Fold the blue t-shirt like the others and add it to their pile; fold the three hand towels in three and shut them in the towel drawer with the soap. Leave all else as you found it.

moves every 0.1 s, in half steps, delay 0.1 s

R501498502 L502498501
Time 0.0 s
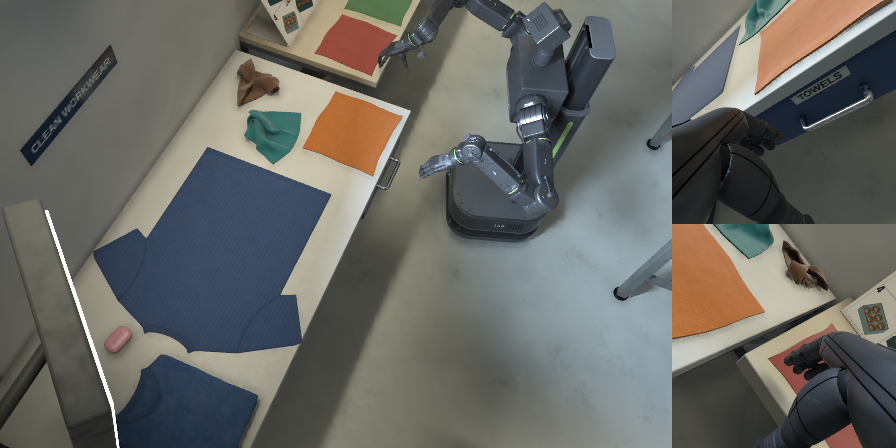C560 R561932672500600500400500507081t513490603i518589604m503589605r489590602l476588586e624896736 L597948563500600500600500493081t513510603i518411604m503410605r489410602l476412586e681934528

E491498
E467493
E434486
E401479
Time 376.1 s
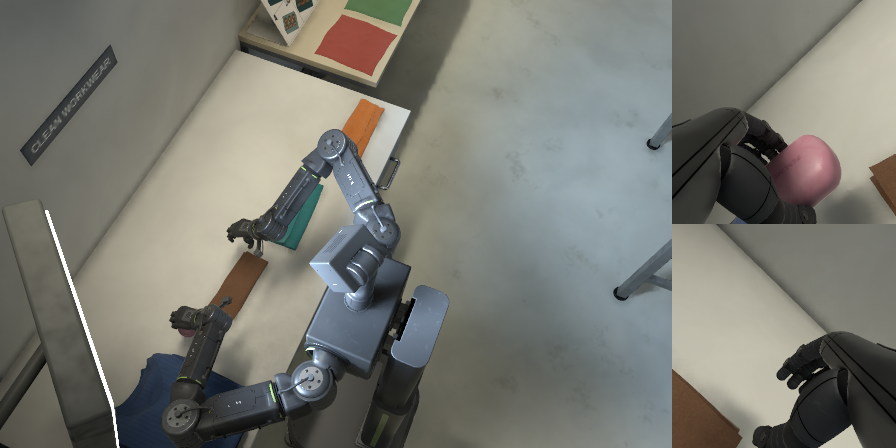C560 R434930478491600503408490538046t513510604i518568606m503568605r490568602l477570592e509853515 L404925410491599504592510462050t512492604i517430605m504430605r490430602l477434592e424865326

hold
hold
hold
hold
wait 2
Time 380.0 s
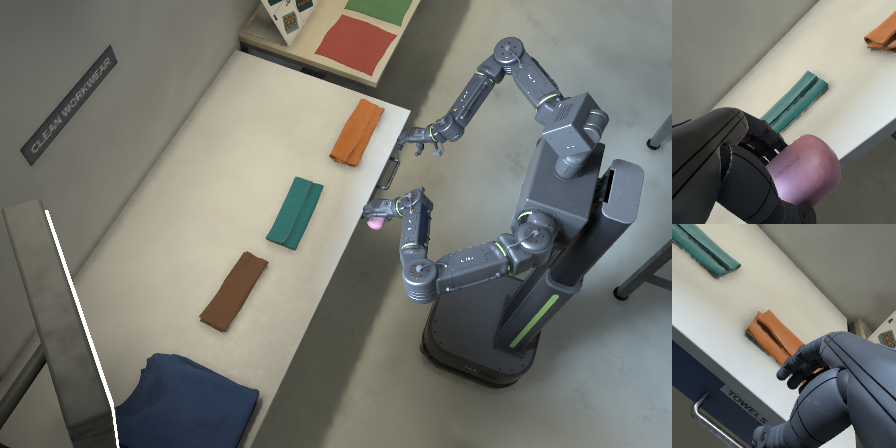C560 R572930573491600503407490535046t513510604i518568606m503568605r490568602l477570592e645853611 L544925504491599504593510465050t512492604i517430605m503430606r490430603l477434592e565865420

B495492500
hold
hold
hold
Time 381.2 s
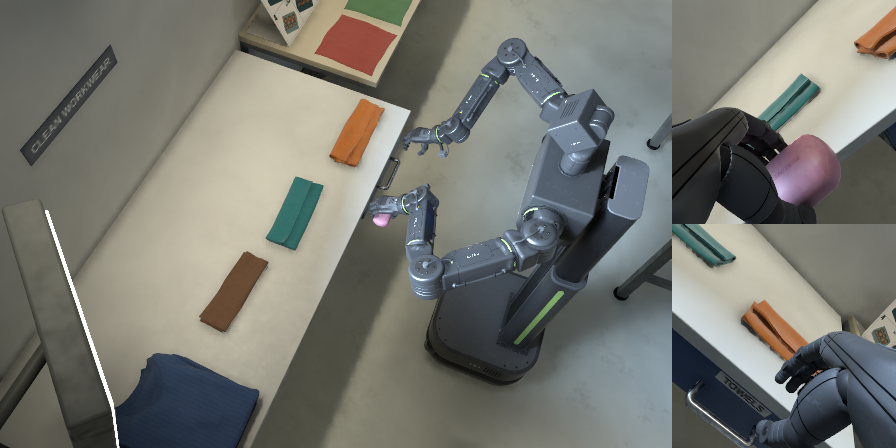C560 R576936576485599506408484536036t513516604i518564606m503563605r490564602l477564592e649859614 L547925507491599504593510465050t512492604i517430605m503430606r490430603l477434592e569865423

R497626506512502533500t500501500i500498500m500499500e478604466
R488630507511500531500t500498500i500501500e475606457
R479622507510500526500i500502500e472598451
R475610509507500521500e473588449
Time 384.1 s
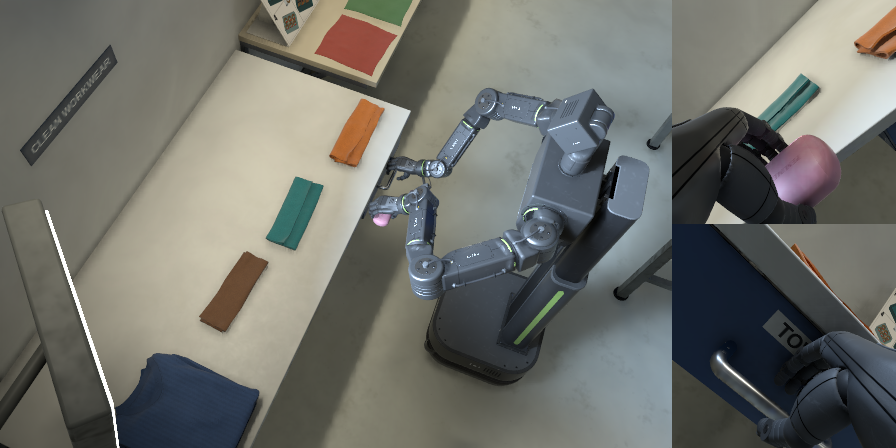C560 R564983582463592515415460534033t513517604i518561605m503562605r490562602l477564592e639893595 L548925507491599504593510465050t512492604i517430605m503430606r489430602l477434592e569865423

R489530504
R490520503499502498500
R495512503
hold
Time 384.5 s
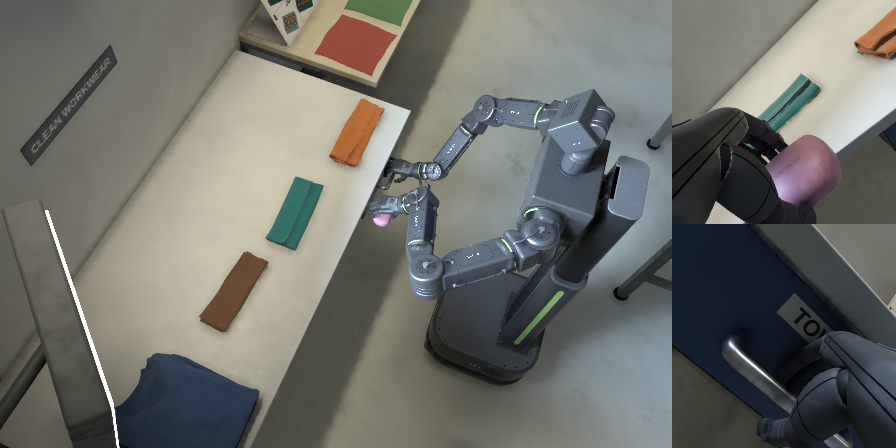C560 R562988582463592515415461535032t513517604i518561605m503560605r490562602l477564592e638897591 L548925506491599504593510465050t512492604i517430605m503430606r489430602l477434592e569865423

Rm500503500
hold
hold
Rt500503500i500498500m500499501r500497500l500497500
Rt500505500i500496500m500496500r500495500l500495500
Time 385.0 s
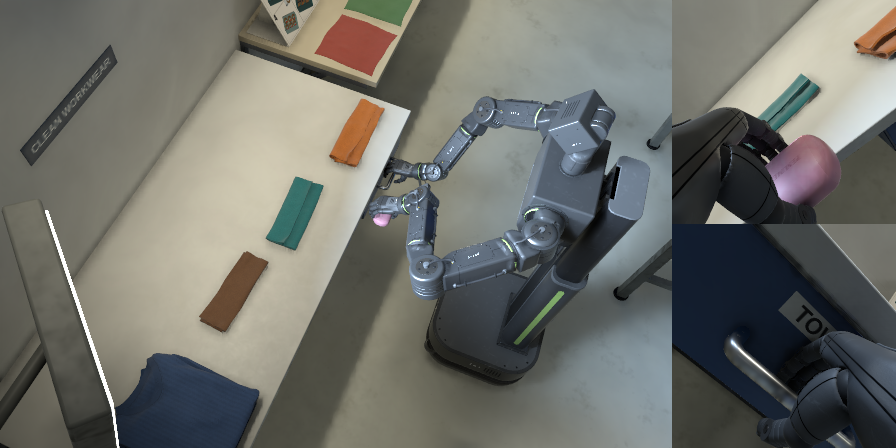C560 R562988582463592515415460535031t513517604i518561605m503560605r490562602l477564592e638898590 L548925506491599504593510465050t512492604i517430605m503430606r489430602l477434592e569865423

Ri500496500m500496500r500495500l500495500
Rt500504500i500496500m500495500r500495500l500495500
Rt500504500i500496500m500496500r500495500l500495500
Rt500504500i500496500m500496500r500495500l500495500
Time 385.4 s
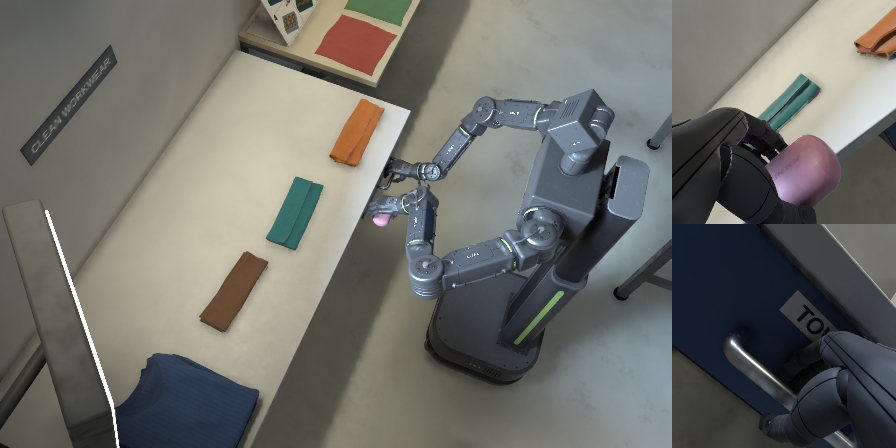C560 R562988582464592515415461535022t513522604i518557605m503554605r490557602l477558592e637898590 L547925507491600504593510465050t512492604i517430605m503430606r489430602l477434592e569865423

Rt500504500i500496500m500495500r500494500l500495500
Rt500504500i500495500m500496500r500494500l500495500
Rt500504500i500495500m500495500r500494500l500495500
Rt500504500i500495500m500495500r500494500l500495500
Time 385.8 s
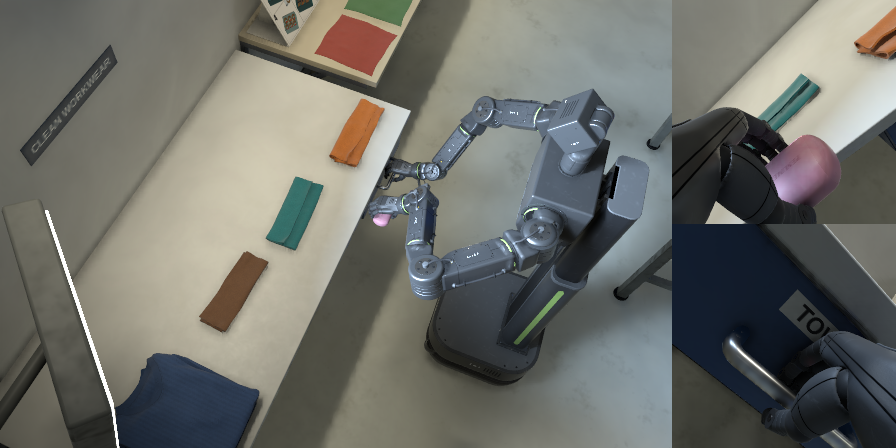C560 R562988582464592515415461536012t513526604i518552605m503549605r490550602l477552592e637897590 L547925507491599504593510465050t512492604i517430605m503430606r489430602l477434592e569865423

Rt500504500i500495500m500495500r500494500l500495500
Rt499504500i500495500m500496500l500495500
Rt499504500i500495500l501500500
Rt500502500m500499500l501499500
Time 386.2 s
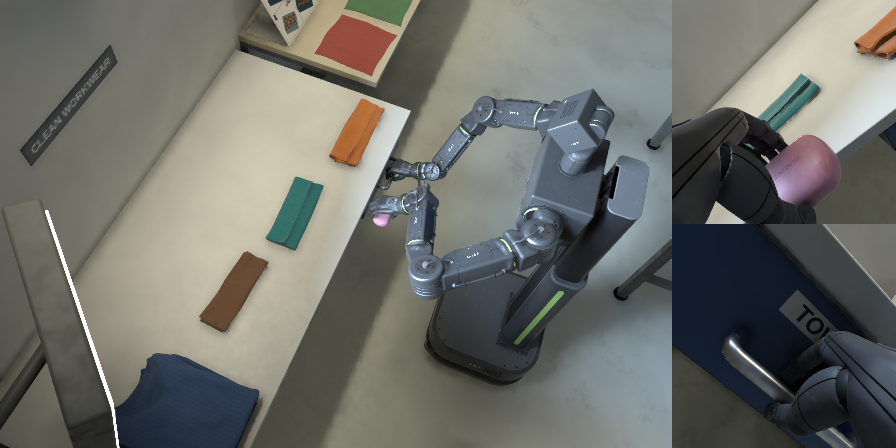C560 R562988582464592515415461536001t513531604i518546606m503543605r490543603l476547592e637897590 L547925507491599504593510465050t512492604i517430605m503430606r489430602l477434592e569865423

Rt501513495i499494497m500497498r500497500l501498499
Rt503525487i499488493m501494496
Rt505533480i499484490m501492495l501497499
Rt505529482i498486492
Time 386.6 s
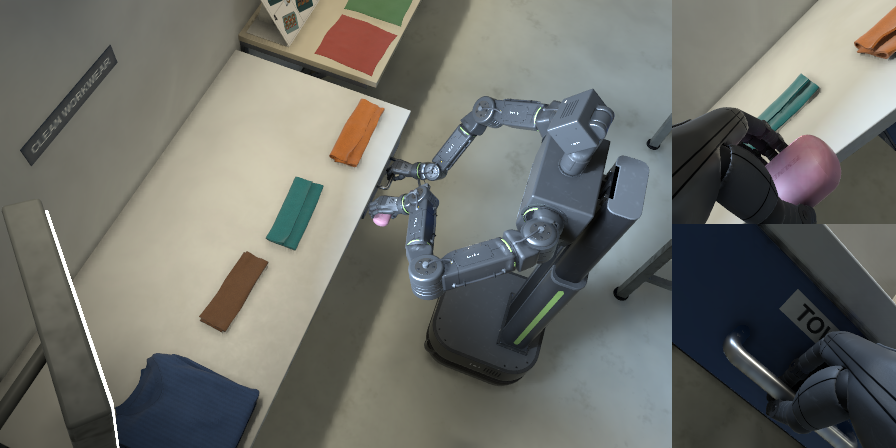C560 R562989582464592515415461535000t513535603i518541604m504540604r490540603l476547592e637897590 L548925507491599504593510465050t512492604i517430605m503430606r489430602l477434592e569865423

Rt504527484l501496499
Rr500499499
R500494500500500500500i499485492
Rr501495497l502495498
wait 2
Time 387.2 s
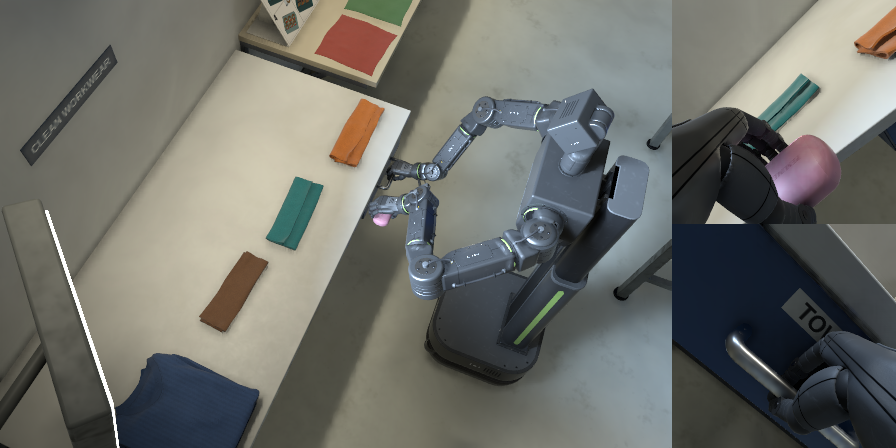C560 R562989582464592514414461535000t512536602i517541604m505538603r490538601l476547592e637898590 L547925507491599504593510465050t512492604i517430605m503430606r489430602l477434592e569865422

R502494499t505528483l501498499
R505494497
R515494494 Lt499481498i501510499m500505499r501503500
R526494490
R541494483
R552494478l501497499
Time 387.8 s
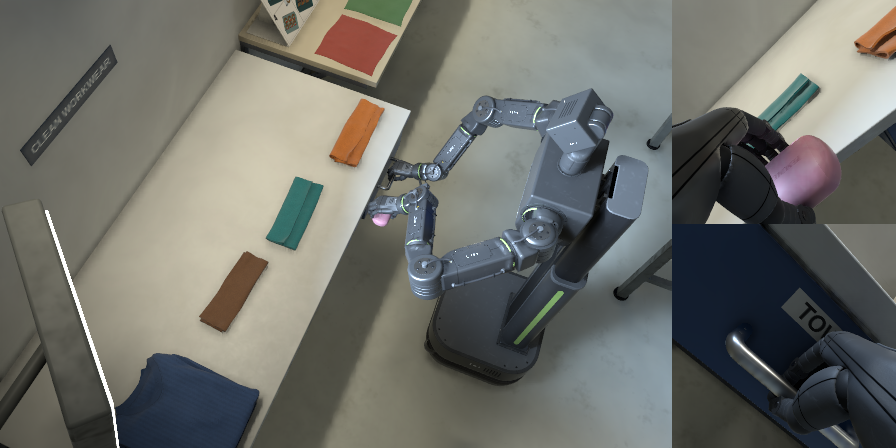C560 R563989582464592514414461535000t512537602i517542604m505539603r490538601l476548592e638897591 L547925507491600504593510465050t511492604i518430605m503430605r490430602l477434592e569865422

R558494476
R560494475
R561494474
R561494474
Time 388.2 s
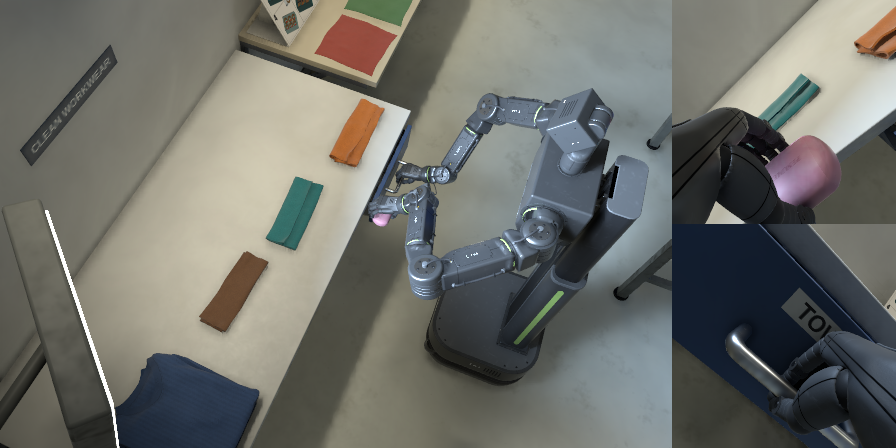C560 R572989578464592514415461535000t512537602i517542604m505539603r490538601l476548592e642898594 L547925507491600504593510465050t511492604i518431605m503430605r490430602l477434592e569865422

R561494474 Lt502481497i499510499r500503500
R561494474
R561494474
R561494474
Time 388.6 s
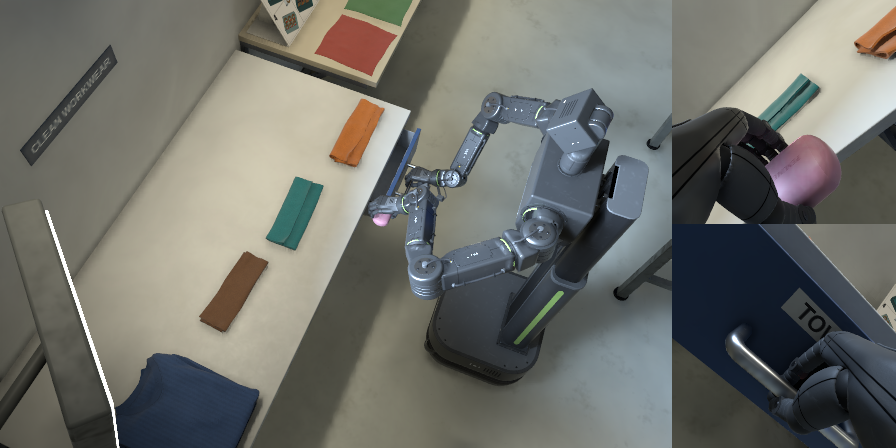C560 R580989575464592514415461535000t512537602i517542604m505539603r490538601l476548592e646899596 L547925507491600504593510465050t512492604i518430605m503430605r490430602l477434592e569865422

R561496474
R561494474
R561496474
R563496473
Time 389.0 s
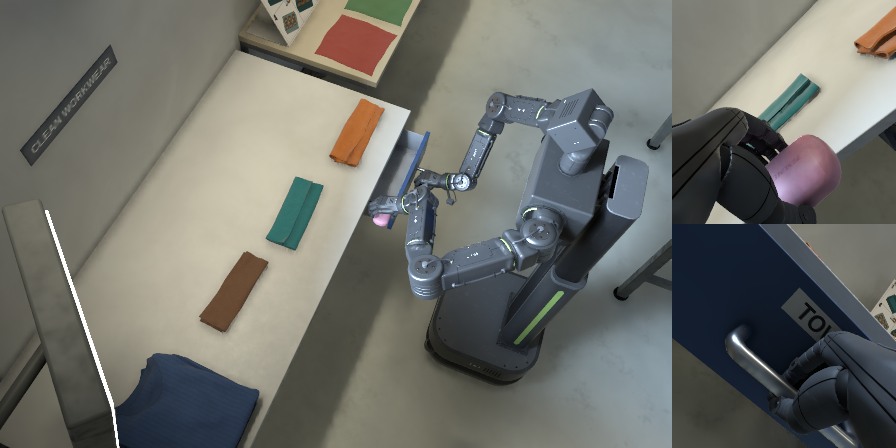C560 R589989571464592514414461535000t512537602i517542604m505539603r490538601l476548592e650900597 L547925507491600504593510465050t512492604i517430605m503430605r490430602l477434592e569865422

R560496475
R556494477
R546494481
R538496485
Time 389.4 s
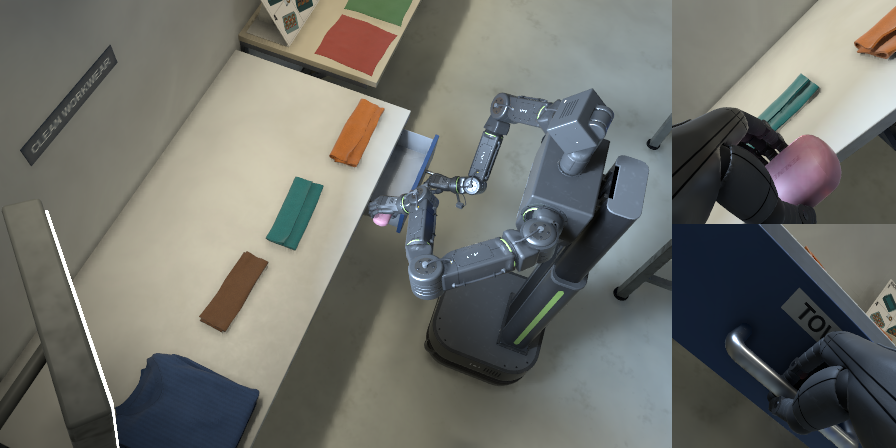C560 R597989568464592514415461535000t512537602i517542604m505539603r490538601l476548592e655901598 L547925507491600504593510465050t512492604i517430605m503430605r490430602l477434592e569865422

R526496490
hold
hold
hold
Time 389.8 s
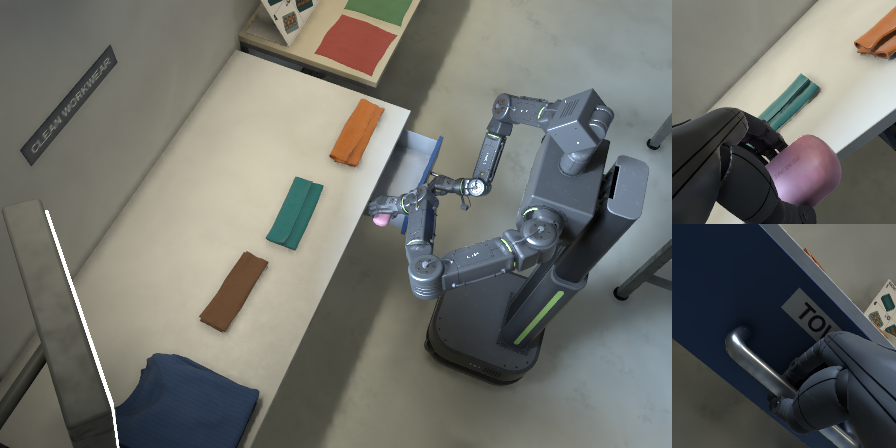C560 R600989566464592514415461535000t512537602i517542604m505539603r490538601l476548592e657902598 L547925507491600504593510465050t512492604i517430605m503430605r490430602l477434592e569865422

hold
R508494498
R510494497
R513494495
R517496493
R518496492
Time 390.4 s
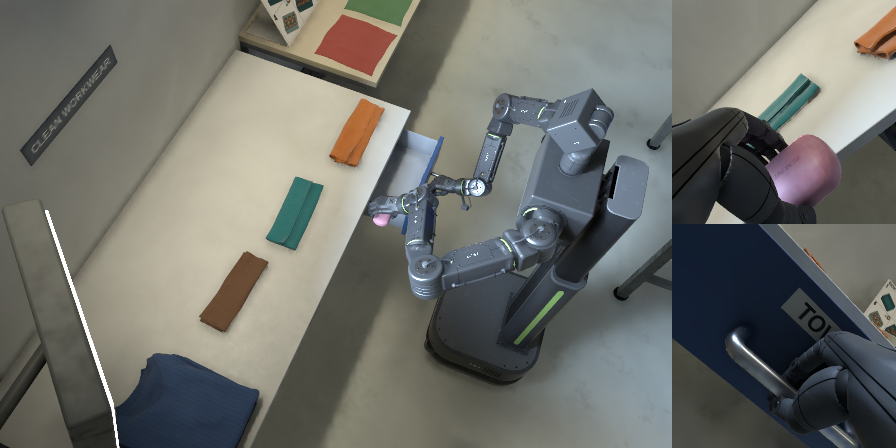C560 R601989566464592514415461535000t512537602i517542604m505539603r490538601l476548592e657902598 L547925507491600504593510465050t512492604i517430605m503430605r490430602l477434592e569865423

R521494493
R521494493
R520496491
R520496491
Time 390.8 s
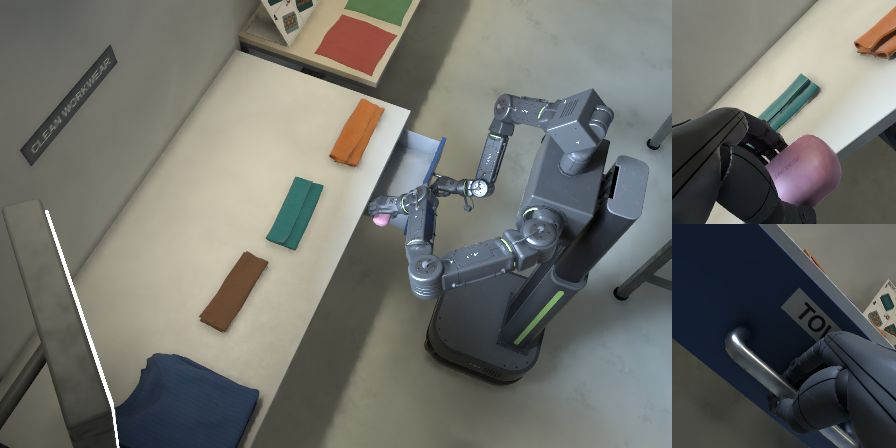C560 R603989565464592514415461535000t513537602i517542604m505539603r490538601l476548592e658902598 L547925507491600504593510465050t512492604i517430605m503430605r490430602l477434592e569865422

R520496491
R520496491
R520494491
R520494491
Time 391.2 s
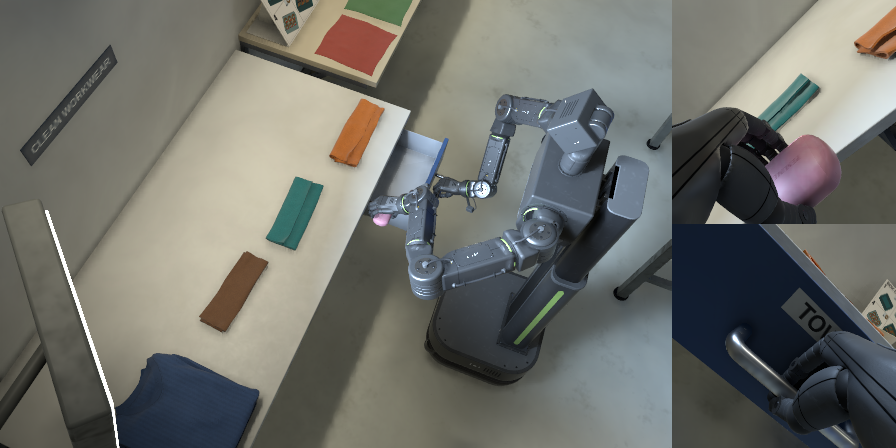C560 R605989564464592514415461535000t512537602i517542604m505539603r490538601l476548592e659903598 L547925507491600504593510465050t512492604i517430605m503430605r490430602l477434592e569865422

R520496491
R520496491
R520496491
R520494491
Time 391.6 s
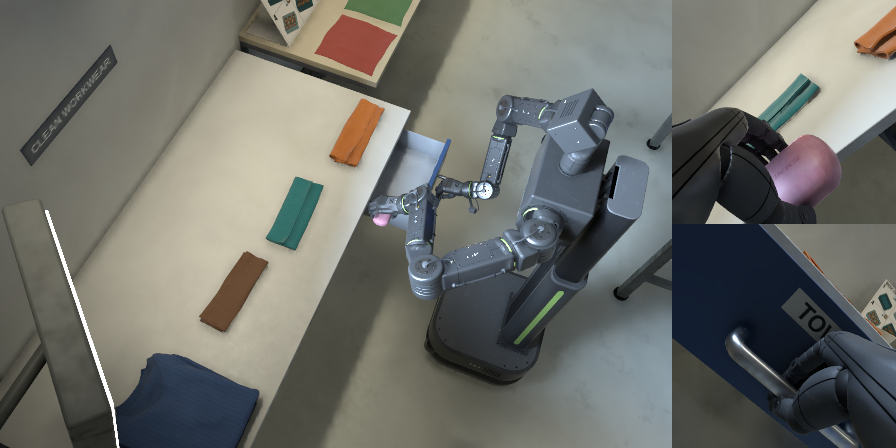C560 R608989563464592514415461535000t512537602i517542604m505539603r490538601l476548592e660903598 L547925507491600504593510465050t512492604i517430605m503430605r490430602l477434592e569865423

R520494491
R522496490
R522496490
R522496490
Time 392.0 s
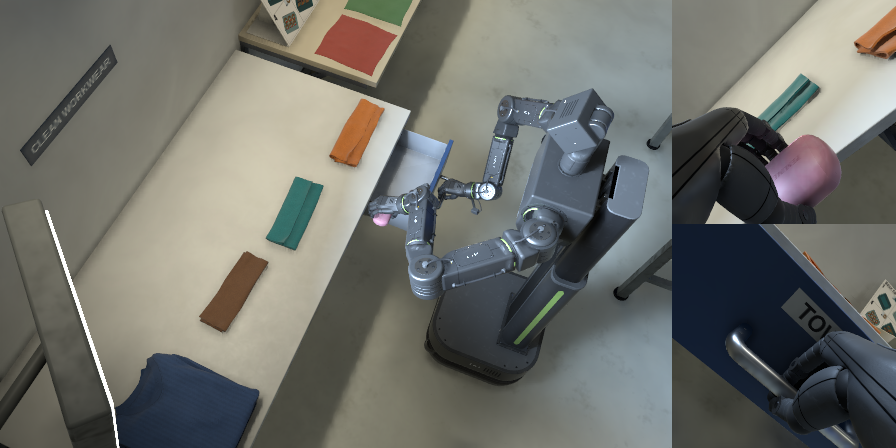C560 R610989562464592514415461535000t512537602i517542604m505539603r490538601l476548592e661904598 L547925507491600504593510465050t512492604i517430605m503430605r490430602l477434592e569865423

R520496491
R520496491
R520496491
R520496491
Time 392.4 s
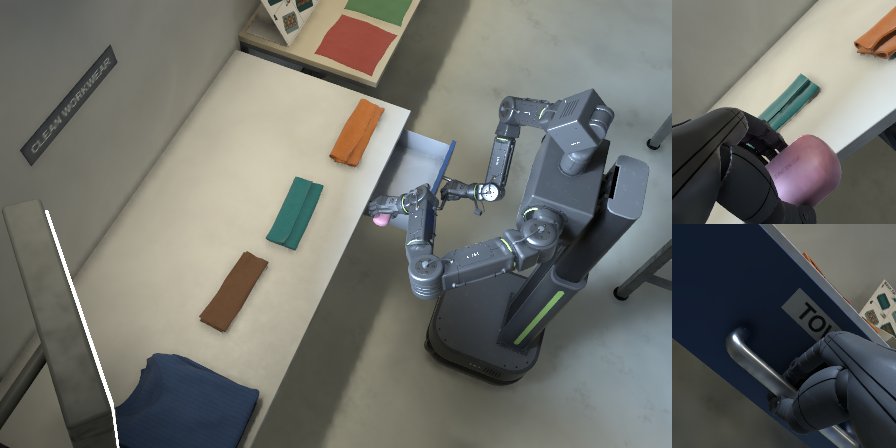C560 R612989561464592514415461535000t512537602i517542604m505539603r490538601l476548592e662904598 L547925507491600504593510465050t512492604i517430605m503430605r490430602l477434592e569865423

R520496491
R520496491
R520496491
R520494491
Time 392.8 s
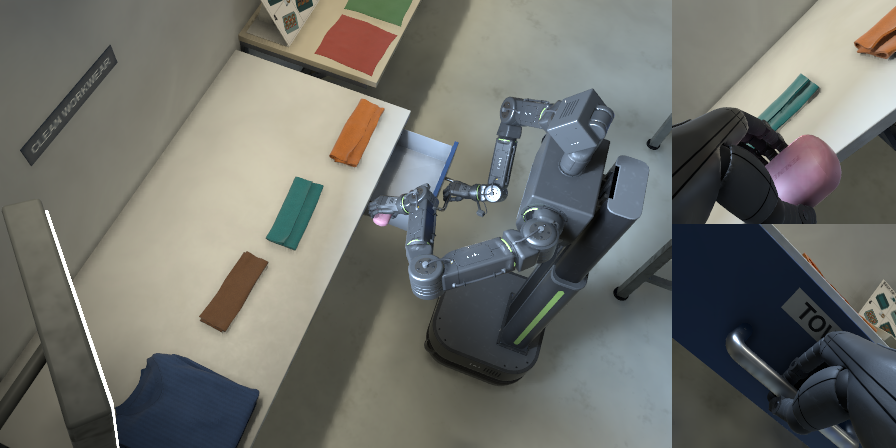C560 R615989560464592514415461535000t512537602i517542604m505539603r490538601l476548592e663905598 L547925507491600504593510465050t512492604i517430605m503430605r490430602l477434592e569865423

R520494491
R520496491
R520496491
R522496490
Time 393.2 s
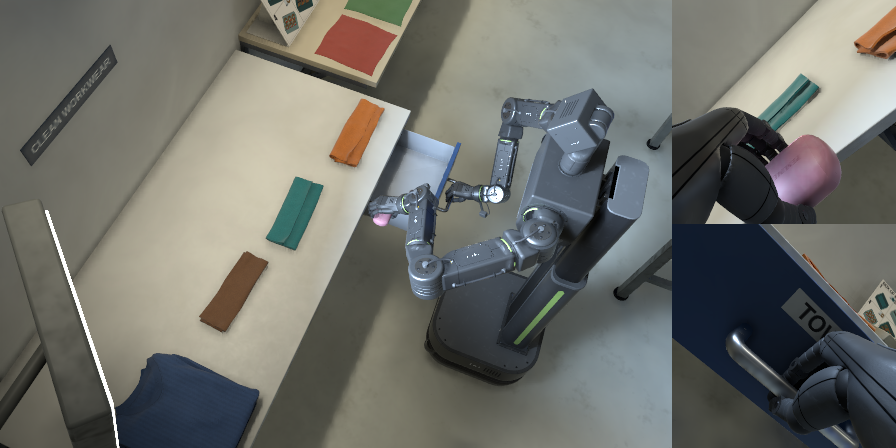C560 R617989560464592514414461535000t512537602i517542604m505539603r490538601l476548592e664905598 L547925507491600504593510465050t512492604i517430605m503430605r490430602l477434592e569865423

R522496490
R522496490
R520496491
R520496491
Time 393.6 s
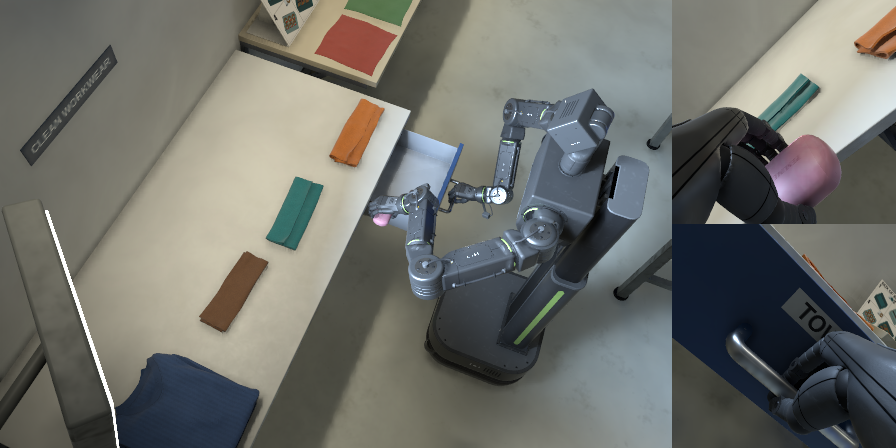C560 R619989558464592514415461535000t512537602i517542604m505539603r490538601l476548592e666906598 L547925507491600504593510465050t512492604i517430605m503430605r490430602l477434592e569865423

R520496491
R520496491
R520496491
R520496491
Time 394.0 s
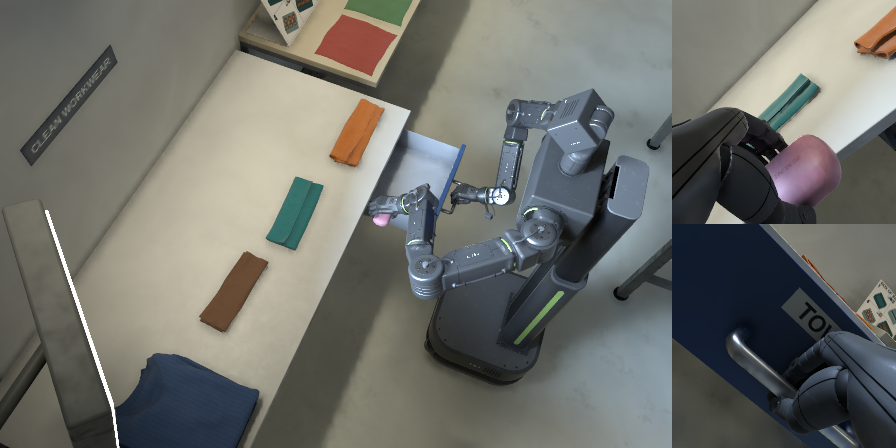C560 R621989557464592514415461535000t512537602i517542604m505539603r490538601l476548592e669907597 L547925507491600504593510465050t512492604i517430605m503430605r490430602l477434592e569865423

R520496491
R520496491
R522496490
R520496491
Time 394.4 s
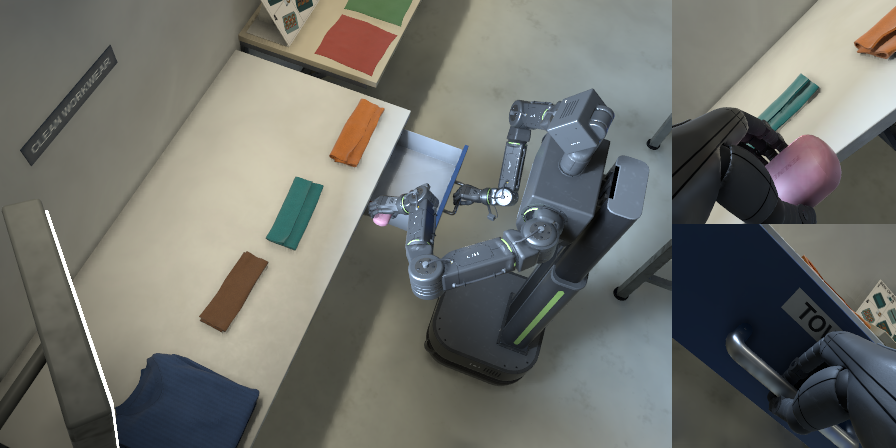C560 R624989557464592514415461535000t512537602i517542604m505539603r490538601l476548592e671908597 L547925507491600504593510465050t512492604i517430605m503430605r490430602l477434592e569865423

R522496490
R520496491
R520496491
R520496491
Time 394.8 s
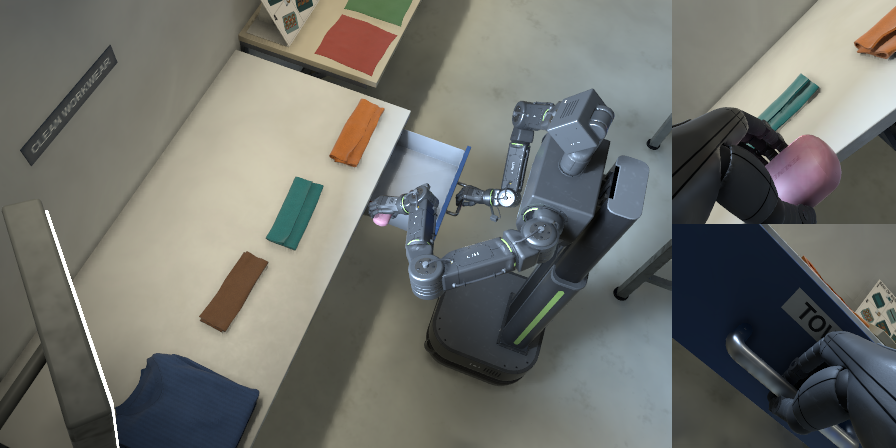C560 R626989556464592514414461535000t512537602i517542604m505539603r490538601l476548592e674908597 L547925507491600504593510465050t512492604i517430605m503430605r490430602l477434592e569865423

R520496491
R522496490
R522496490
R520496491
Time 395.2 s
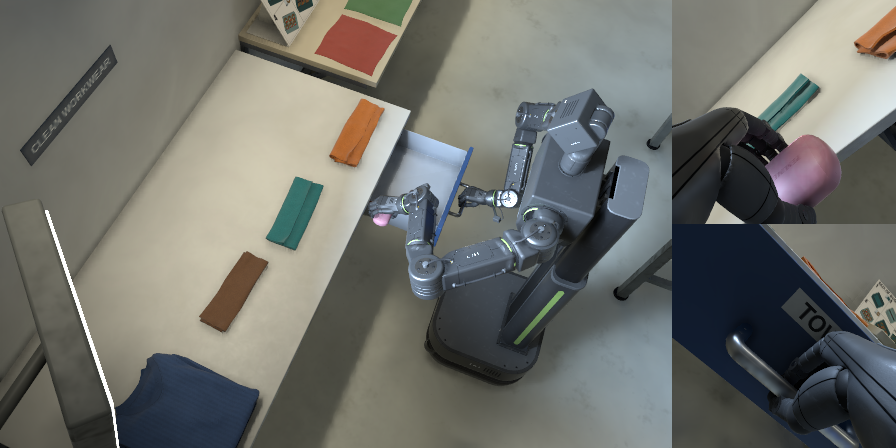C560 R628989555464592514415461535000t512537602i517542604m505539603r490538601l476548592e677909596 L547925507491600504593510465050t512492604i517430605m503430605r490430602l477434592e569865423

R520496491
R520496491
R520496491
R520496491
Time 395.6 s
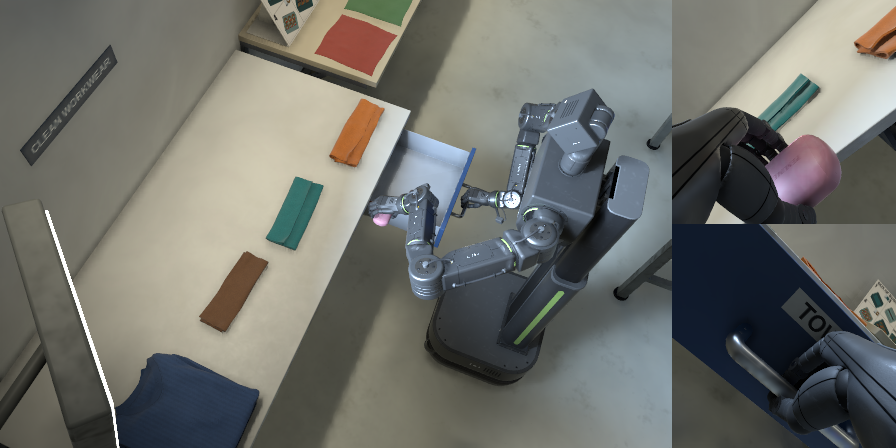C560 R631989554464592514415461535000t512537602i517542604m505539603r490538601l476548592e680910596 L547925507491600504593510465050t512492604i517430605m503430605r490430602l477434592e569865423

R519496489
R521496488
R521496488
R520496491
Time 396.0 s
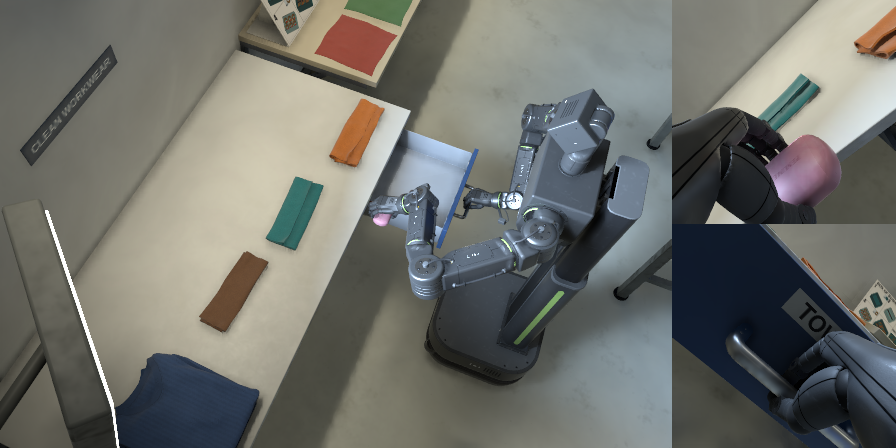C560 R633989553464592514415461535000t512537602i517542604m505539603r490538601l476548592e682910595 L547925507491600504593510465050t512492604i517430605m503430605r490430602l477434592e569865423

R517496490l501497499
hold
R510496494
hold
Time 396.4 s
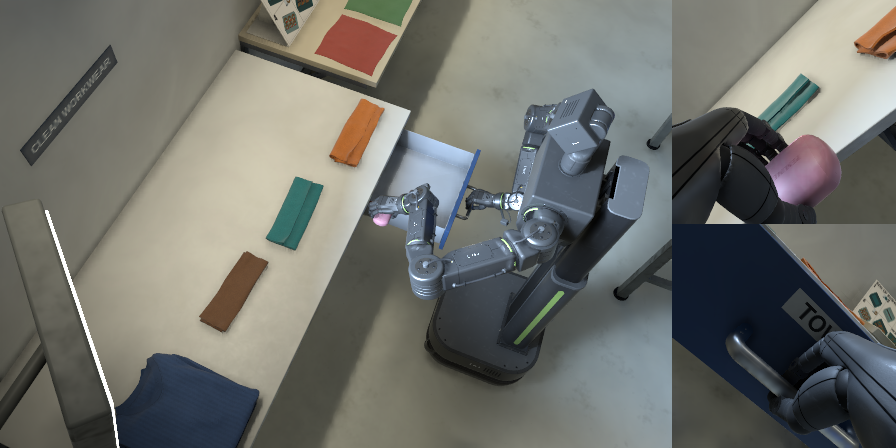C560 R635989552464592514415461535000t512537602i517542604m505539603r490538601l476548592e684911595 L548925507491600504593510465050t512492604i517430605m503430605r490430602l477434592e569865423

hold
hold
Rt504522488i499488494m499495497r501498499l501498500e514502497
Rt501508497i500496498m500499499r500499500l500499500
Rt500499500i500501500m501501500r500501500l500501500
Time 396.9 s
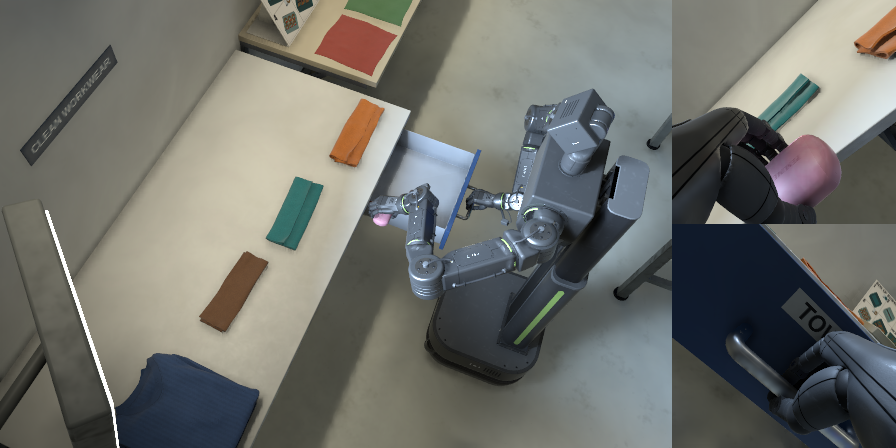C560 R635989552464592514415461535000t512537602i518542604m504539603r490538601l476549592e685911594 L547925507491600504593510465050t512492604i517430605m503430605r490430602l477434592e569865423

Rt500498500i498501500l500501500
Rt500498500i499501500m501502500r500501499l500502500
Rt499498500i500502500m500503500r500502499l500502500
Rt499494501i500506500m500508501r500507500l500503500
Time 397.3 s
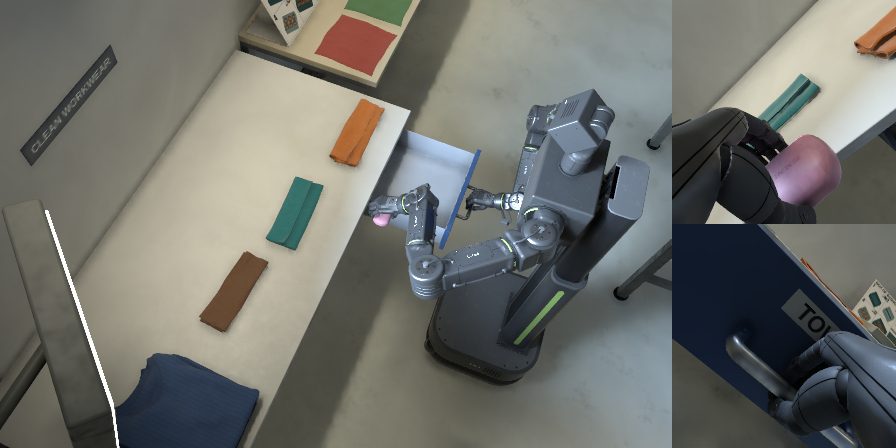C560 R635989552464592514415461535000t513535602i518544605m505540603r489541602l476551592e686911594 L548925507491599504593510465050t512492604i517430605m503430605r490430602l477434592e569865423

Rt499487502i500514500m500515502r500519500l500507499
R502498499t500485502i500515501m499515502r500519500l501512499 Lt502481498
Rm499513501r501511500l500509500
Rr500506500l501506500
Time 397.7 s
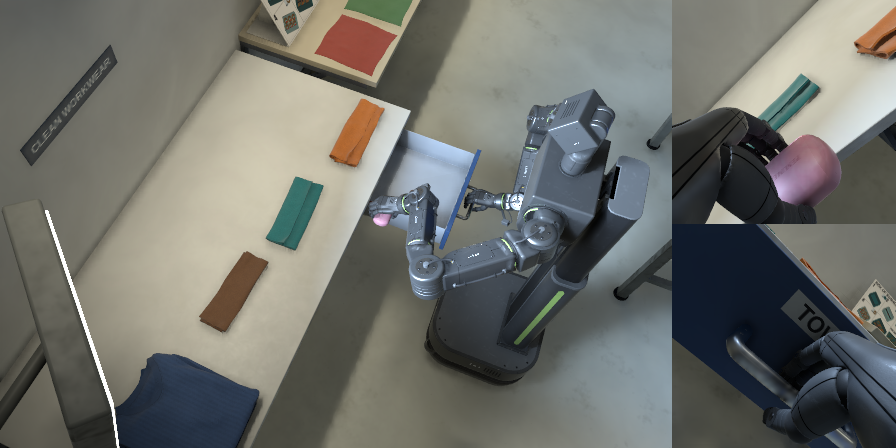C560 R636988551464592515415461535019t513524604i518557605m505554605r489557602l476558592e686911594 L548925507491599504593510465050t513492604i517430605m503430605r490430602l477434592e569865423

Rt500497500m499504500
hold
hold
Rm500501500
hold
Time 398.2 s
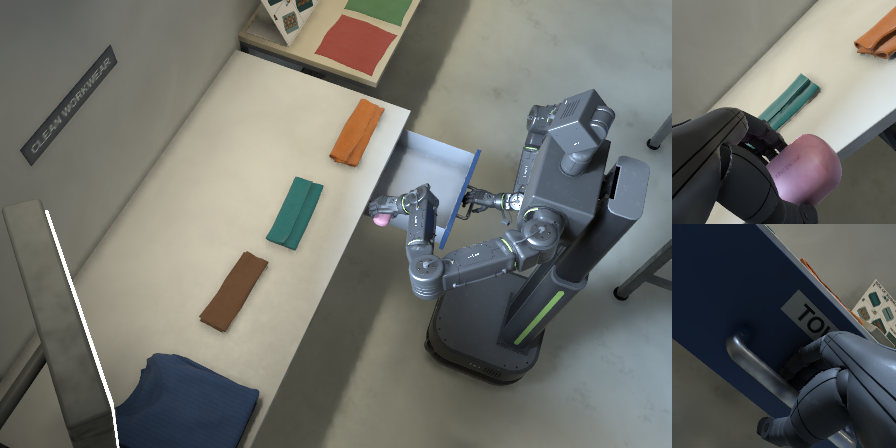C560 R636988551464592515415461535031t513517605i518561605m503561605r489563602l477564592e686911594 L548925507491599504593510465050t514492604i517430605m503430605r490431602l477434592e569865423

Lt499481498
hold
hold
hold
R505490497t500495500i500506500m500507500r500505500l500505500
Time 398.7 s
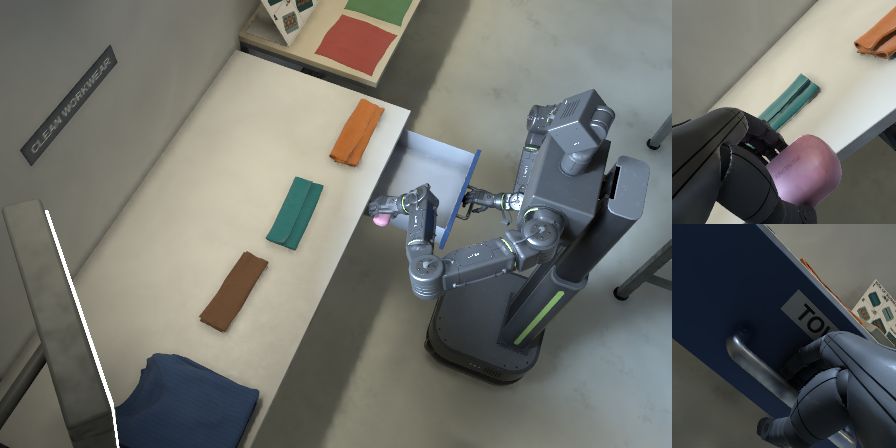C560 R636988551464592515415461535032t513517605i518561605m504561605r489563602l477564592e686911594 L548925507491599504593510465050t513492604i517430605m503430605r490431603l477434592e569865423

R510478497t500489500i500511500m499514500r500510500l500510500e519492505
R517454493t500489500i500511500m499516500r500510500l500507500e537482513
R520428491501498497500m500515500e554472518
R510402490496500489500m500512500l500502500e561458527
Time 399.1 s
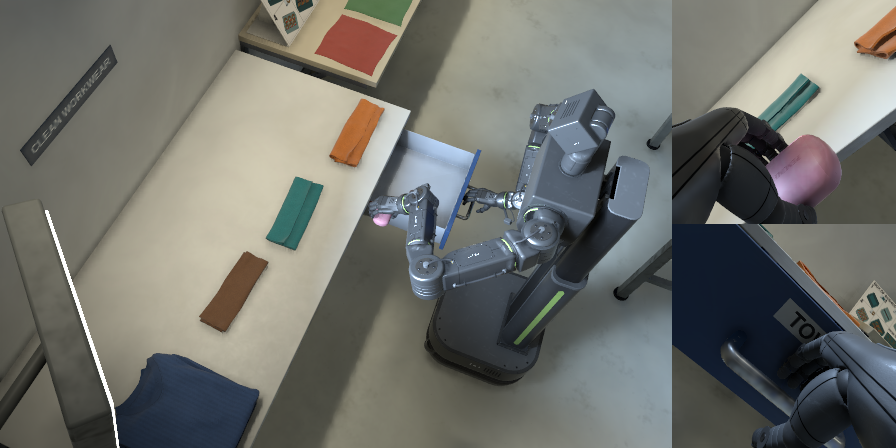C560 R637984551465592514415462535052t513508605i518572606m503572605r489572602l477573592e689910595 L548925507491599504593510465050t513492604i517430605m503430605r490431603l477434592e569865423

R498384492493500479500m500507499l500501500e561452530
R482378496490500474500m500503499l500502500e553452528
R471378498489500472500m500501500e542460522
R454386501489498476500m500501500e531476510
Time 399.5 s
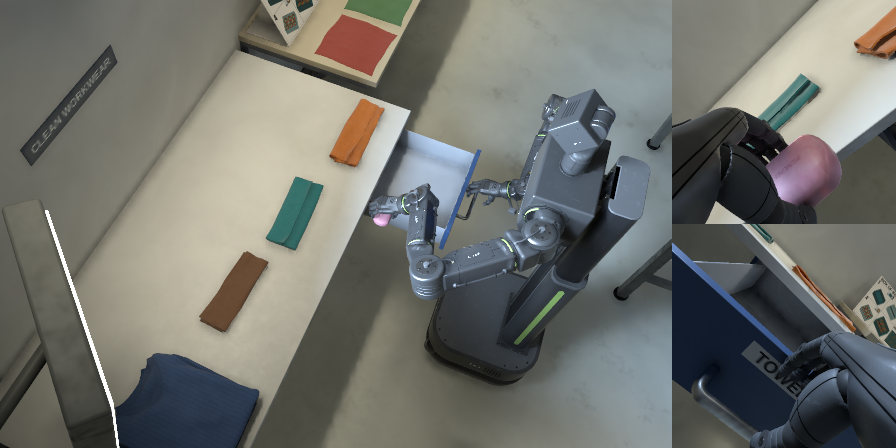C560 R637967550475596511411473537059t513506605i518573605m503579604r489573602l477575592e698903599 L548925507491599504593510465050t513492604i517430605m503430605r490431603l477434592e569865423

R442392503492498482500m500495501e519496496
R428404502493498488500m500494501e502520483
R439430502m500495500e492524482
R462460501
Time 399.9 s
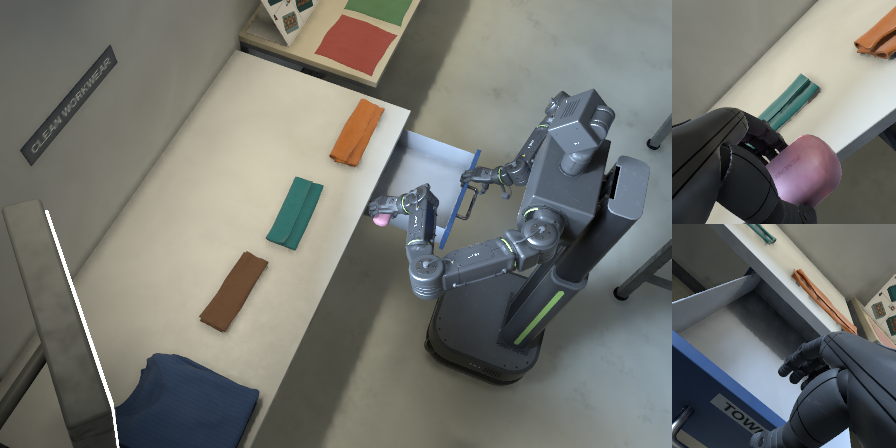C560 R628951550486599506409485538056t513505605i518573605m503575606r489573602l477575592e701901600 L548925507491599504593510465050t513492604i517430605m503430605r490431603l477434592e569865423

hold
hold
hold
hold
E502500
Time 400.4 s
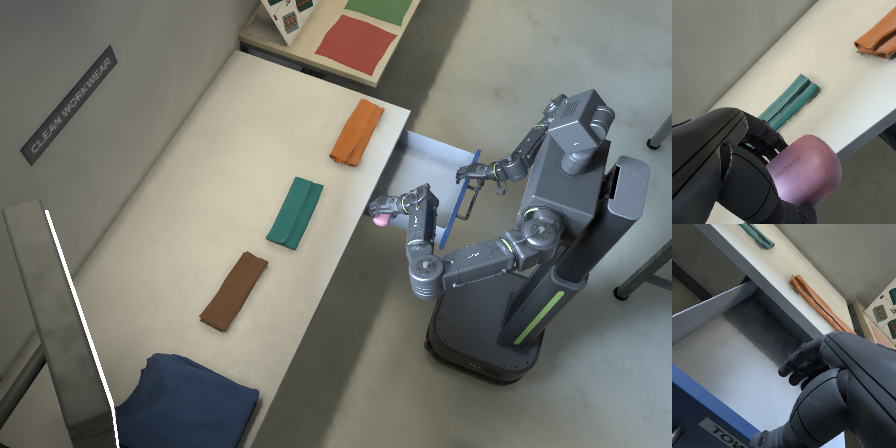C560 R624948550486599505408485537056t513505605i518573605m503573605r489573602l477575592e701903598 L548925507491599504593510465050t513492604i517430605m503430605r490431603l477434592e569865423

E513500
E529500
E538500
E530500
hold
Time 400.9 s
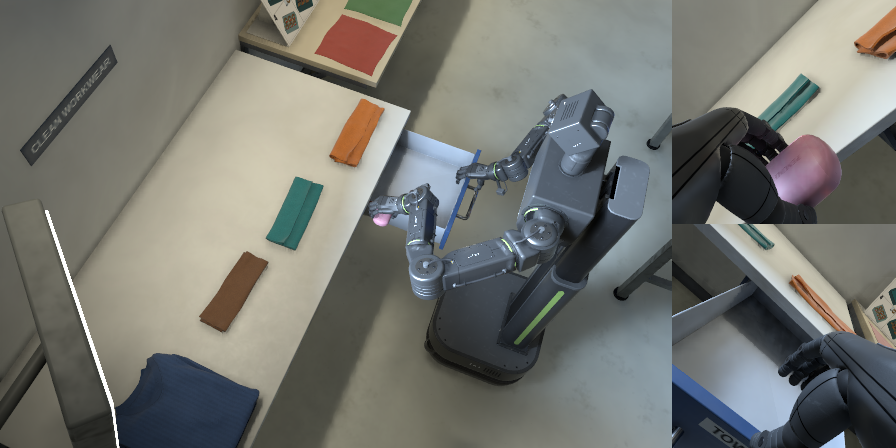C560 R624948550486599505408485537056t513505605i518573605m503573605r489573602l477575592e701903598 L548925507491599504593510465050t513492604i517430605m503430605r490431603l477434592e569865423

hold
hold
hold
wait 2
B500499500
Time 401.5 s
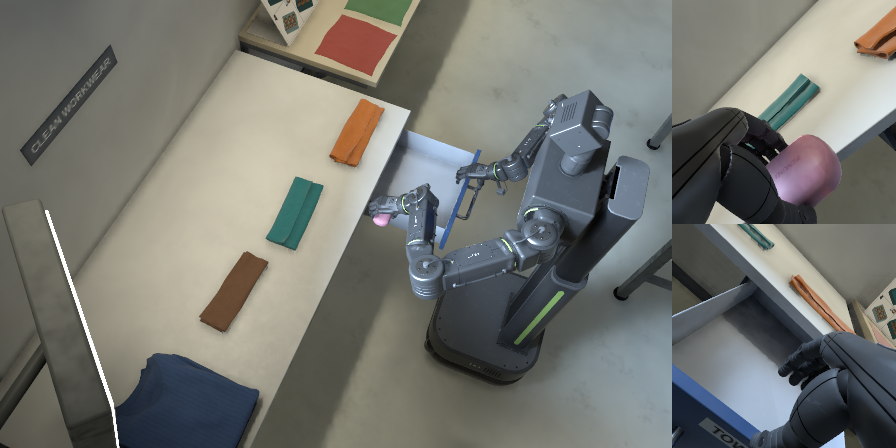C560 R624948550486599505408485537056t513505605i518573605m503573605r489573602l477575592e701903598 L548925507491599504593510465050t513492604i517430605m503430605r490431603l477434592e569865423

B501493500
B503482499
B506468498
B508456497
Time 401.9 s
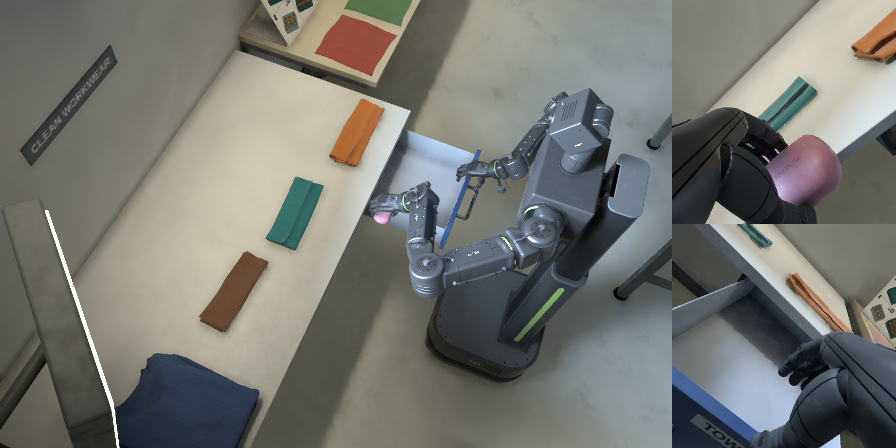C560 R625948554486599506408485538056t513505605i518573605m503573605r489573602l477575592e701903601 L548925510491599505593510465050t513492604i517430605m503430605r490431603l477434592e570865426

B510448497
R503500503 B510442497
B511439497
B511440497
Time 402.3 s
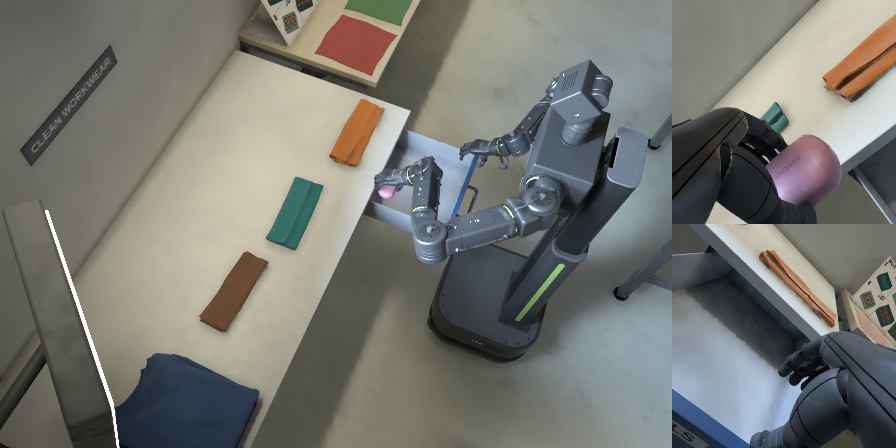C560 R631948579486599506409485538056t513505605i518573605m503573605r489573602l477575592e706903623 L553925536491600504593510464050t513492604i517430605m503430605r490431603l477434592e573865449

B510445497
B508452497
B507462498
R501498493502500499500 B505473499
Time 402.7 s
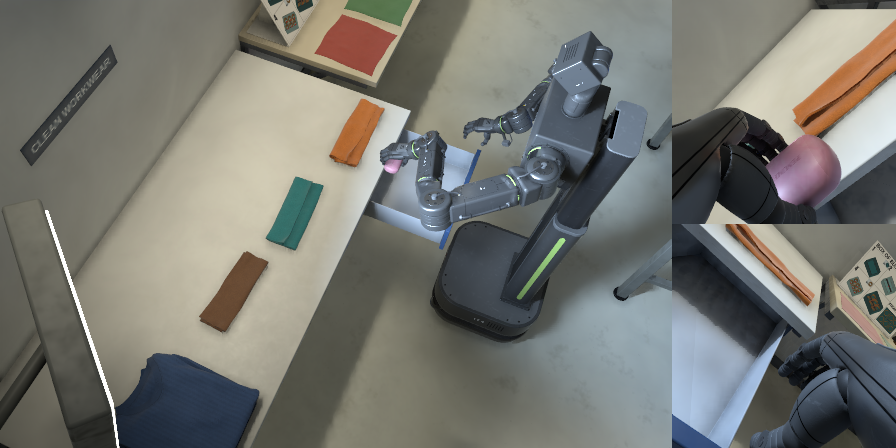C560 R636948602486599505409485539056t513505605i518573605m503573605r489573602l477575592e712903646 L558925560491600504592510463050t513492604i517430605m503430605r490431603l477434592e578865473

B502487499
R500498494
hold
hold
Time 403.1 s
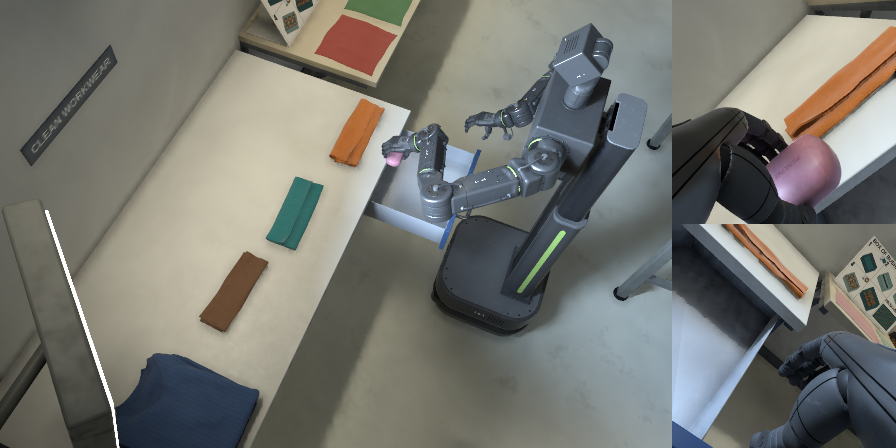C560 R637948607487599506409485539056t513505605i518573605m503573605r489573602l477575592e714904652 L559925565491599504592510463050t513492604i517430605m503430605r490431603l477434592e579865480

hold
hold
hold
hold
